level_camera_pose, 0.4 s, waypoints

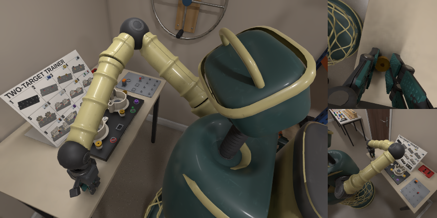R -221 713 267, 0 100 0, -95 1 31, 24. Base. Camera 737, 7 70 71, 100 -9 0
R445678317500600500405501531024 B500500500

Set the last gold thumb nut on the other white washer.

R445661329500600500401500489000
